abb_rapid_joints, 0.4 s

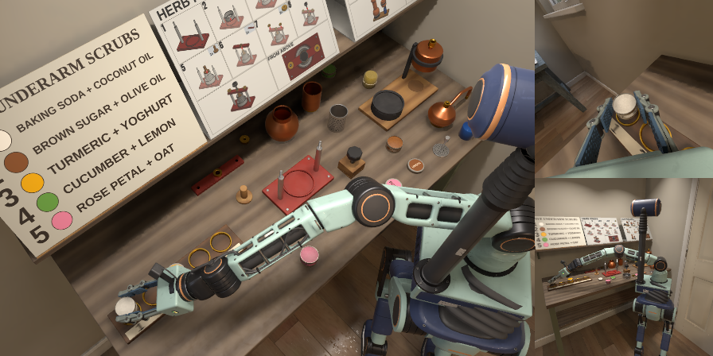R joints -99 71 44 49 -95 26 -119, -343 831 74, -28 80 -53, 95 33 0, 46. Torso joints 255. Base. Camera -572 421 1174, 51 14 -85, 26 -97 0
MoveAbsJ [-99.5,71.3,44.4,48.5,-94.6,26.0,-119.1], vmax, fine, tool0;
g_MoveTo 46.1;
Set_torso [254.9];
Set_base [0.0,0.0,0.0];

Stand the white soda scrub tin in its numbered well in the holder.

MoveAbsJ [-100.2,72.6,42.1,48.7,-97.7,24.3,-114.7], vmax, fine, tool0;
g_MoveTo 40.3;
